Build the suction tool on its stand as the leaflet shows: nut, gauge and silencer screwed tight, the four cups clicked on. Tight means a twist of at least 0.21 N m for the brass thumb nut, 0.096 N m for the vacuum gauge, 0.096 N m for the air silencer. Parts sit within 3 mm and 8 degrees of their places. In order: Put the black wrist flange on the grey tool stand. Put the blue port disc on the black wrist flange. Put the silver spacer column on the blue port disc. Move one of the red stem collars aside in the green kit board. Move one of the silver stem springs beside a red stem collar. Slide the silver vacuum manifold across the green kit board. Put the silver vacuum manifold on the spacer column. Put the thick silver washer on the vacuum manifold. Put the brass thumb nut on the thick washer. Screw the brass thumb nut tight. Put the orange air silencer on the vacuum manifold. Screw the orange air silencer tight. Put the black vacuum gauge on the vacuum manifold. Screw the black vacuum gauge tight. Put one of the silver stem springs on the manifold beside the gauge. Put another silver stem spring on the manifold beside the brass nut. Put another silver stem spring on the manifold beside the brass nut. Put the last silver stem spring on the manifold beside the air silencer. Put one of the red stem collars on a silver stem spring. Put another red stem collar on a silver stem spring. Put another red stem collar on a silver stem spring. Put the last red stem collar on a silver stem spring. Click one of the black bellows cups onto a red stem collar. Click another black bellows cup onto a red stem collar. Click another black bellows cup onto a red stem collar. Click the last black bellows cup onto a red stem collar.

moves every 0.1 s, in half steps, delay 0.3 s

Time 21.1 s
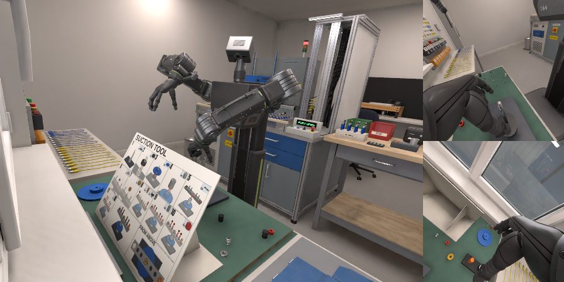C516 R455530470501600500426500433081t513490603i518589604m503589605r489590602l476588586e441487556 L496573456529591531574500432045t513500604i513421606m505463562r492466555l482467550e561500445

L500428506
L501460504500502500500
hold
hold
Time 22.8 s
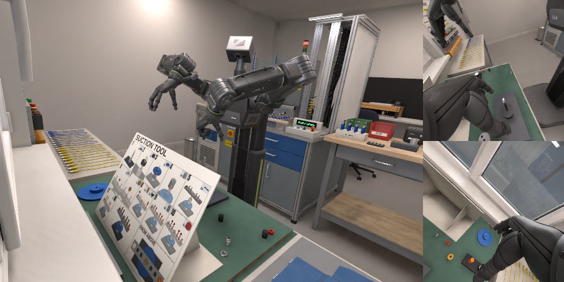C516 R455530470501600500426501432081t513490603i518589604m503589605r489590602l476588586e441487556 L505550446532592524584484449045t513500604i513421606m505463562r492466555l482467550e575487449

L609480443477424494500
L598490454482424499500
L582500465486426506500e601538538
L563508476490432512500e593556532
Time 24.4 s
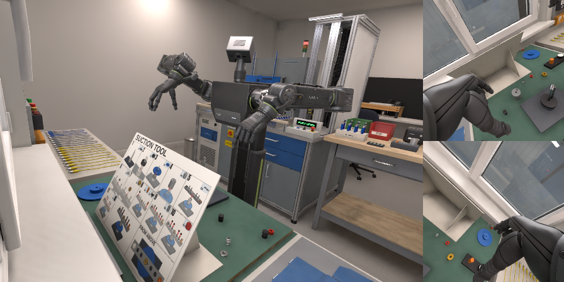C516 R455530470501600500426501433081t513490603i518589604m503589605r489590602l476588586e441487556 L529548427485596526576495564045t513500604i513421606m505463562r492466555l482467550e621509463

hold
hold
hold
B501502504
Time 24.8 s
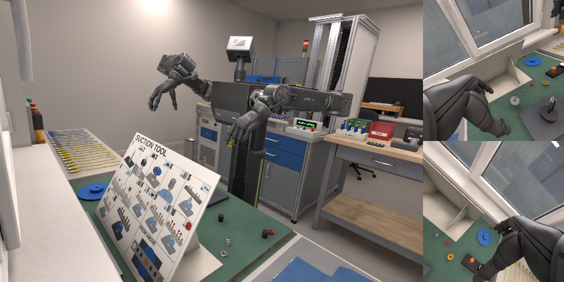C516 R455530470501600500426501432081t513490603i518589604m503589605r489590602l476588586e441487556 L523547430477594525574500567045t513500604i513421606m505463562r492466555l482467550e620512462

B505510516
B510522534
B515534551
L509506490501500502500 B517540560
B517541562
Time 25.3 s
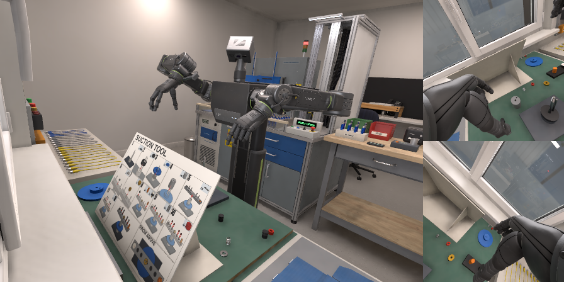C516 R455530469501600500427500432081t513490603i518589604m503589605r489590602l476588586e442487552 L524547429477594525573500568045t513500604i513421606m505463562r492466555l482467550e622512461

B516536555
B512527542
B507515523
hold
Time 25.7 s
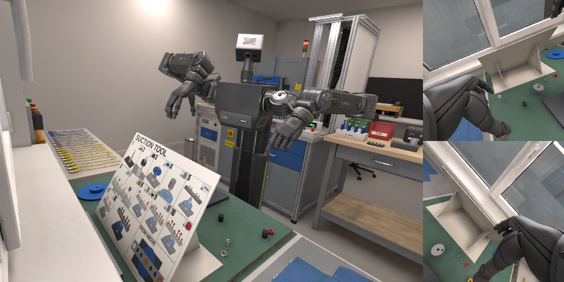C516 R481530437501600501439501421081t513490603i518589604m503589605r489590602l476588586e452487520 L554548410473594521561500580045t513500604i513421606m505463562r492466555l482467550e644512460

hold
hold
hold
hold
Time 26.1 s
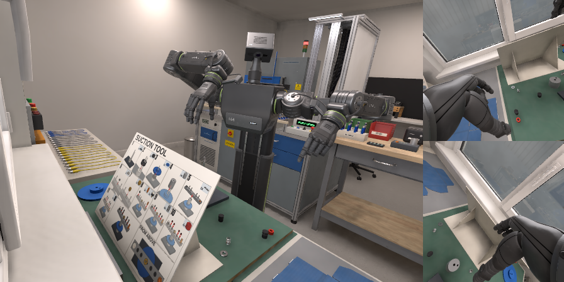C516 R495530425500600500446500416081t513490603i518589604m503589605r489590602l476588586e458487506 L570547404471594518554501584045t513500604i513421606m505463562r492466555l482467550e656512460

hold
hold
hold
hold
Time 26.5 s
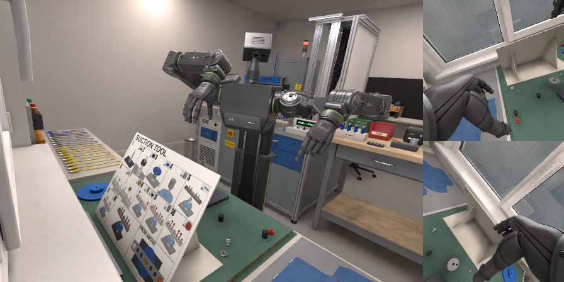C516 R494530425501600500446501416081t513490603i518589604m503589605r489590602l476588586e459487505 L569547404471594518554501584045t513500604i513421606m505463562r492466555l482467550e655512460

Ri499500500m500493500r500498500
Ri497500500m500475495r500479500l501492504
Ri496500500m501455478r501454487l503466504
Ri496500500m502456461r502450465l506447486
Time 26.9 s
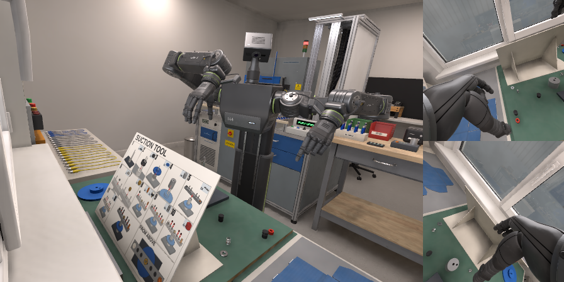C516 R493530426501600500446500416081t513490603i518589604m503589605r489590602l476588586e458487505 L569547404471594518554501584045t513500604i513421606m505463562r492466555l482467550e655512460

Rm501473463r502467454l505456465 L499498504
Rm500491479r501489469l502478463
Rm501499493r501498486l500498478
Rm500500498l500500491
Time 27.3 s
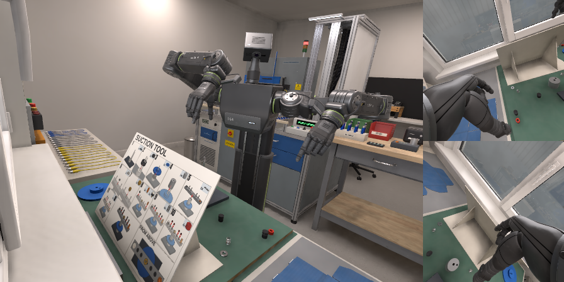C516 R494530425501600500446501416069t513490603i515589604m504553593r490556597l478566592e458487505 L569547404471594518554501584045t513500604i513421606m505463562r492466555l482467550e655512460

R494504507t500503501i500497501r500500497l501500496
R467528522495506495500t500508501i500491501m500500499e476490527
R436552538492510492500t500511501i500489501e451494549
R409572552489514489500t500506501i500497500e430508566
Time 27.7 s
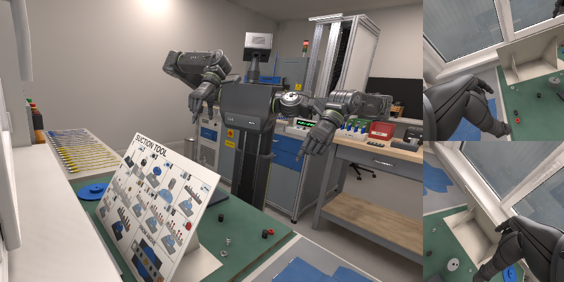C516 R493530426501600500446500416060t513489603i513588604m505537564r492534558l482533553e458487505 L569547404471594518554501584045t513500604i513421606m505463562r492466555l482467550e655512460

R399578559489516487500t500504500e420530571
R397582559490516485500t500503500i500500499e420546573
R397584557490516485500i500497500e423554576
R393586556487518486500t501518500i501480500m500500498r500500498l500501498e428560580
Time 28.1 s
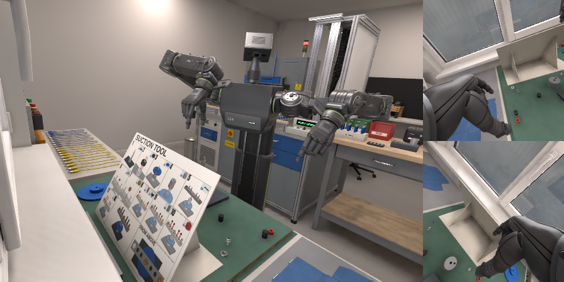C516 R486537430504600496442499418045t513499605i513577606m505537562r492534555l482532550e452486512 L570547404471594518554501584045t513500604i513421606m505463562r492466555l482467550e655512460

R390588555487520486500t500501500i500499500m500499500r500499500l500501500e436564580
R385588549485524486500t500515499i500486499m500500499r500500499l500500499e445566580
R382588544483528485500t499492499i499509499m500500501r500500501l500500501e455566575
R381586542481532485500
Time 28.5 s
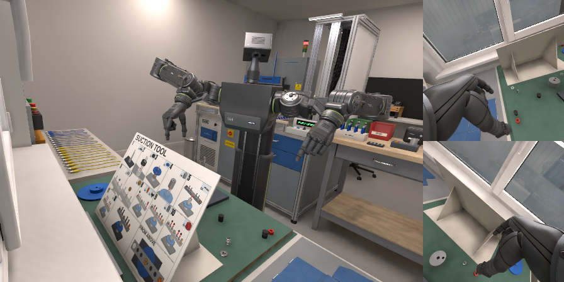C516 R469550438511599489435499424038t513504605i513573606m505537562r492534555l482533550e439494524 L569547404471594518554501584045t513500604i513421606m505463562r492466555l482467550e655512460

R383584540481536485500
R382580538481538486500
R381576534483538487500
R378572529486538490500e489546539
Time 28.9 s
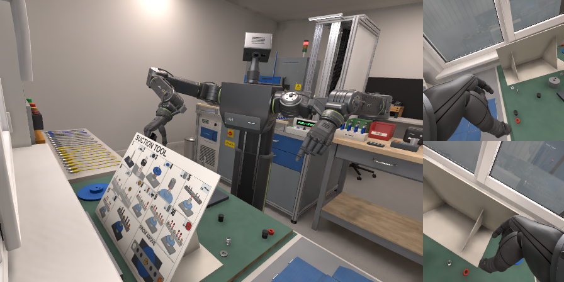C516 R450565445517596478424499435035t513507605i512573606m505537562r492534555l482533550e430505538 L569547404471594518554501584045t513500604i513421606m505463562r492466555l482467550e655512460

R375568524488536492500e495538519
R373564515490536497500
R372562506494534498500
R373564500498534499500
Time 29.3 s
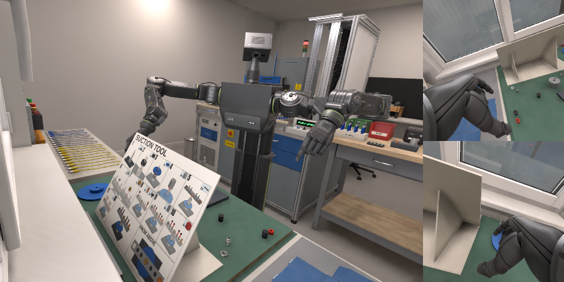C516 R431578450519592465412500452041t512502604i512576605m505537562r492534555l482533550e427515547 L569547404471594518554501584045t513500604i513421606m505463562r492466555l482467550e655512460

R378562498498532501500
R397556497498528501500
R421546495498522501500e512528458
R452536495
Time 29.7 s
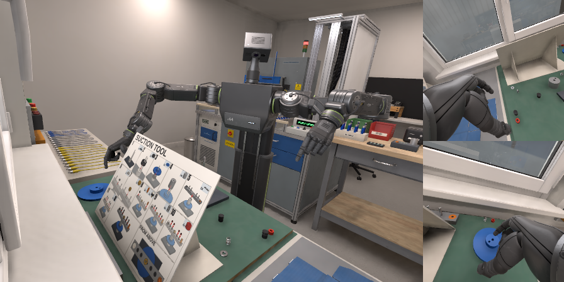C516 R410589452514590458405501470042t512502604i512576605m505537562r492534555l482533550e427521547 L569547404471594518554501584045t513500604i513421606m505463562r492466555l482467550e655512460

R477528494
hold
R501506498499502502500
hold
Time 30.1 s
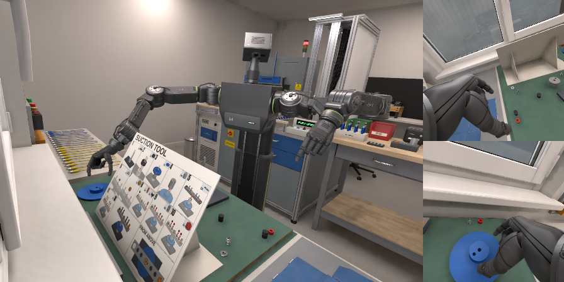C516 R395597451508589456401501483042t512502604i512576605m505537562r492534555l482533550e429526541 L569547404471594518554501584045t513500604i513421606m505463562r492466555l482467550e655512460

hold
hold
hold
hold
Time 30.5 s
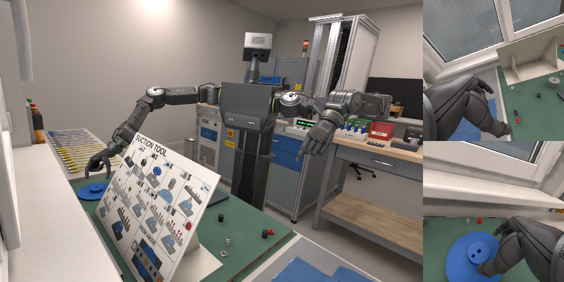C516 R394600450507589456401500484042t512502604i512576605m505537562r492534555l482533550e429527539 L569547404471594518554501584045t513500604i513421606m505463562r492466555l482467550e655512460

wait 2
R502512494
R504526487
R504536478
R506536479
R504530485
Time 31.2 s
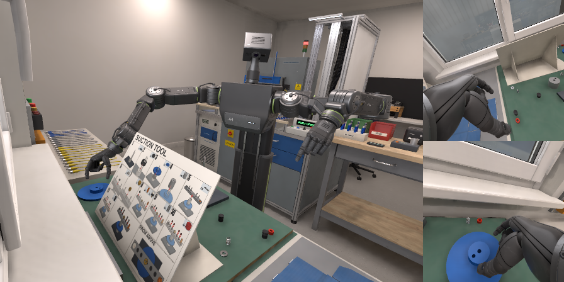C516 R394600450507589456401500484042t512502604i512576605m505537562r492534555l482533550e429527539 L569547404471594518554501584045t513500604i513421606m505463562r492466555l482467550e655512460

R504522493500500500500
R501518498
R500514500
hold
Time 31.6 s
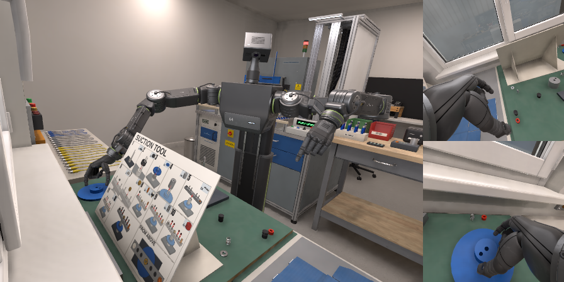C516 R394606446507590456401500484042t512502604i512576605m505537562r492534555l482533550e431531534 L569547404471594518554500584045t513500604i513421606m505463562r492466555l482467550e655512460

hold
hold
hold
Rt500504500i500497500
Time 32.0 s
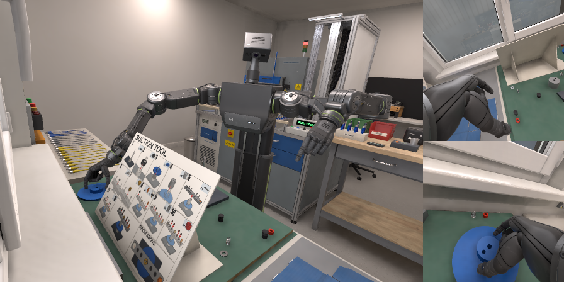C516 R394609446507590456401500484042t512502604i512576605m505537562r492534555l482533550e432533532 L569547404471594518554501584045t513500604i513421606m505463562r492466555l482467550e656512460

Rt500510500i500491500
Rt500513500i500487500
Rt500503500i500495500
Rt501509499i501491499m500500499r500500499l500500499
Rt502524495i503477495m500500497r500500498l500500498
Rt504539488i505464488
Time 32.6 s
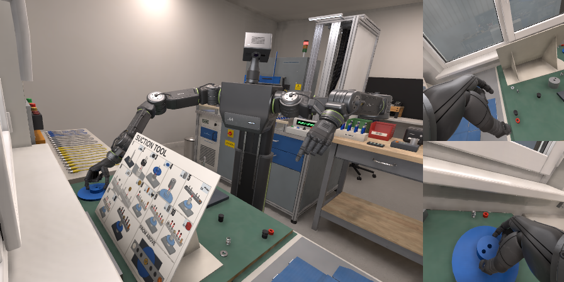C516 R394609446507590456401500484030t512510604i512568605m505537562r492534555l482533550e432533532 L569547404471594518554501584045t513500604i513421606m505463562r492466555l482467550e655512460

R501498502t504539487i505463486m500500497r500500498l501500498
Rt504541485i506460484m500500497r500500498l501501498
Rt504541484r500500498
Rm500500497r500500498l500500498
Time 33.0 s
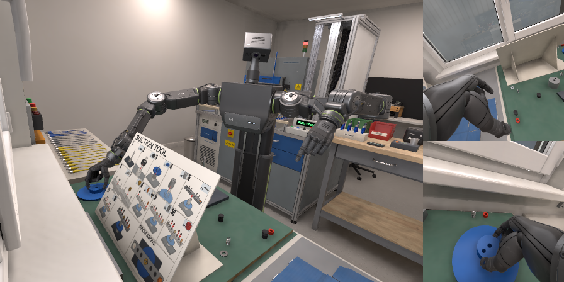C516 R394609446507590456401500484026t512512604i512566605m505537560r492534553l482533548e432533532 L569547404471594518554501584045t513500604i513421606m505463562r492466555l482467550e655512460

Rt504538486i506462486r500500498l500500498
Rt503535489i505465488m500500498r500500498
Rt503532490i505468490m500500498r500500498l500500498
Rt502528492i505471492m500500498r500501498
R501492502t502525494i503474494m500501498l500501498
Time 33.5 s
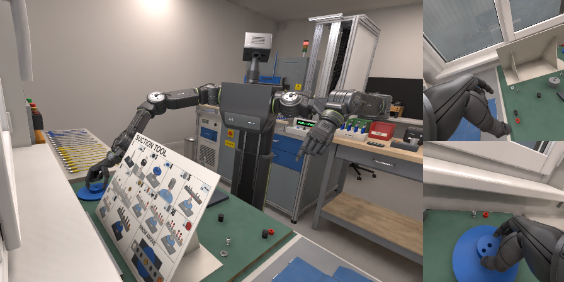C516 R395609446507590456401500484026t512513604i512567605m505537556r492534551l482534546e432533532 L569547404471594518554501584045t513500604i513421606m505463562r492466555l482467550e655512460

R501482502r500501499
R500472506t502527493i502471492r500501499
R499466510t503529493e492474512
R498462516t503531492i503469491
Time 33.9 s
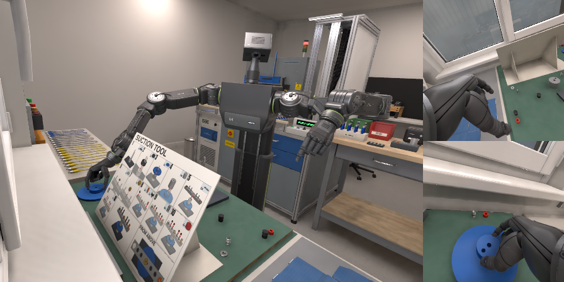C516 R395609446507590456401500484026t512513604i514567605m505537554r492534548l482534544e432533533 L569547404471594518554501584045t513500604i513421606m505463562r492466555l482467550e655512460

R499464518t504532490i504468490r499501499
R498474514
R500486508i504469490
Rt504534489i502466488
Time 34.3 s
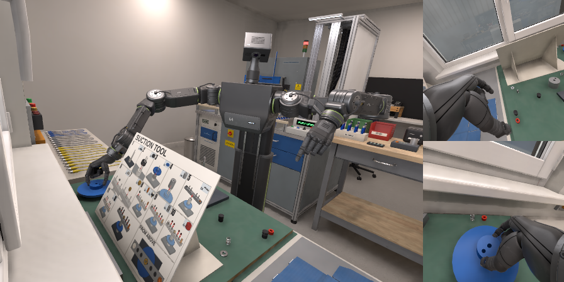C516 R394605446507590456401500484027t512512604i513566605m505538553r492535548l482535543e431530535 L569547404471594518554501584045t513500604i513421606m505463562r492466555l482467550e656512460

Rt505536488i502464487
Rt506537487i501463486
Ri500462485
R515486506500492500500t506535488i504465488
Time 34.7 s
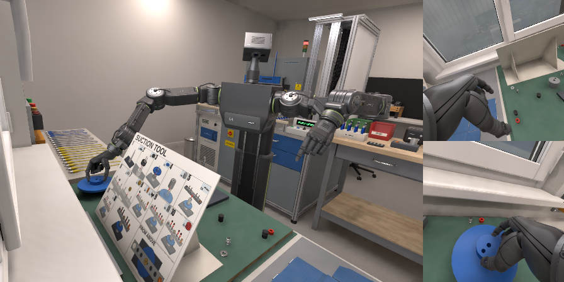C516 R394601448507590456401500484026t512513604i517566606m505538553r491536547l482535543e430528537 L569547404471594518554501584045t513500604i513421606m505463562r492466555l482467550e656512460

R539468511499478502500t503532490i505469490
R562450515501464502500t502529492i503471492
R576440519501454504500t502530492i501470491
R580436518501450504500t502529492i505472492
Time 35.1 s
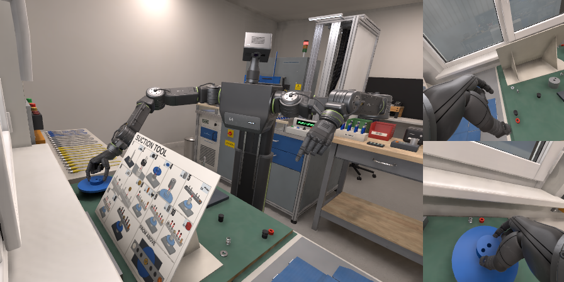C516 R394601448508590456401500483027t514513604i513566605m505538553r491536547l482535543e430528537 L569547404471594518554500584045t513500604i513421606m505463562r492466555l482467550e656512460

R582436518501448504500t501527493i504473493e489456549
R583434517501448502500t501526494i504474494
R585432515501448502500
R587434516503450503500
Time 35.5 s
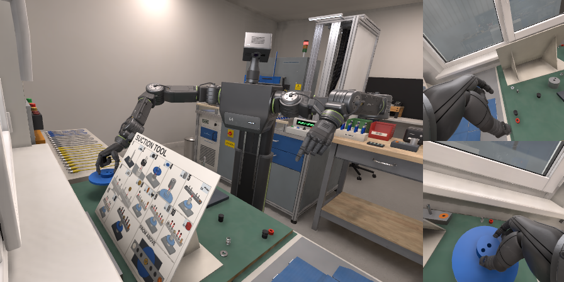C516 R404594450514590459406498466027t514513605i511566605m505538553r491536547l482535543e427522546 L569547404471594518554501584045t513500604i513421606m505463562r492466555l482467550e656512460

R587436516503450503500
R585442515503450503500t500528493i504474493
R584444513502448501500t501529492i505472492e501476519
R581450514502448501500t501530492i505471492
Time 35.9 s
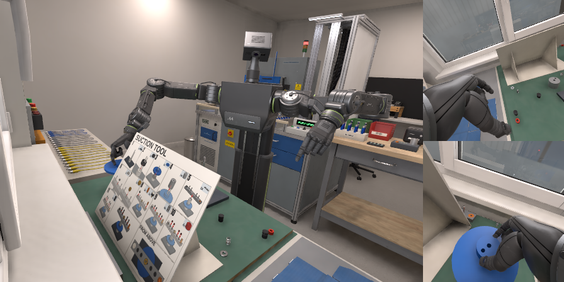C516 R419582453523591466422496438027t514512605i511566605m505538553r491536547l482535543e426515553 L569547404471594518554500584045t513500604i513421606m505463562r492466555l482467550e655511460

R579454514502448499500t502531491i505470491
R579458515502448499500t502533490i504468490
R577460513502448499500t503534489i504466489
R577462513502448499500t504535489i503465488
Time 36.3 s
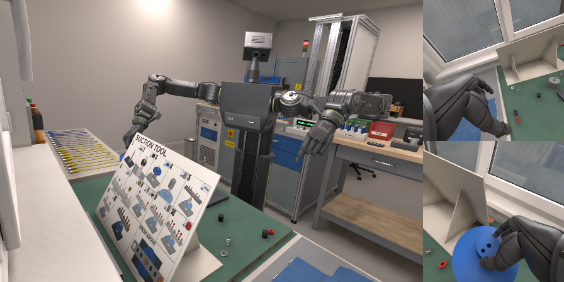C516 R431574455529592474439496421027t513512605i512566605m505538553r491536547l482535543e426511557 L569547404471594518554500584045t513500604i513421606m505463562r492466555l482467550e655511460

R576464511502448499500t505536488i503464487
R575468508502448499500t504534489i506467489
R575474506503448497500t503531491i504470491
R576478502503448497500t503530492i501470491
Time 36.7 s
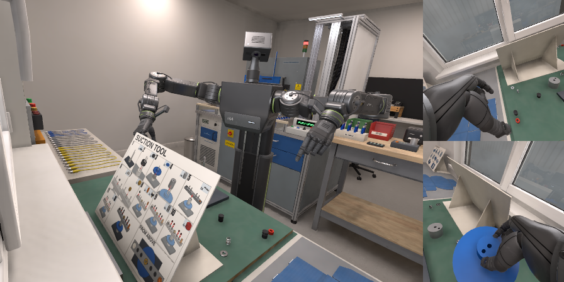C516 R445567457536592486468498405027t512513604i511566605m505538553r491536547l482535543e427508558 L569547404471594518554501584045t513500604i513421606m505463562r492466555l482467550e655511460

R576480502503448497500i503471492
R575484500502450499500t503528493i504473493
R573486499502450499500t503526494i504475494e508502450
R571492499502450499500t503524494i504476494
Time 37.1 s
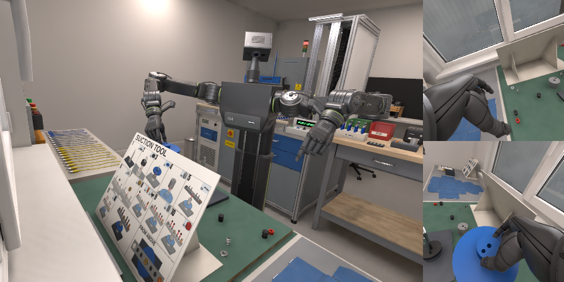C516 R456563458538592497493500400027t512513605i512566605m505538553r491536547l482535543e427508555 L569547404471594518554501584045t513500604i513421606m505463562r492466555l482467550e655511460

R571494499502450499500t502523495i504477495
R569496498505450497500t502525494i504476494
R565500497504450499500t502530492i504471492
R563502497504450499500t502533490i504468490
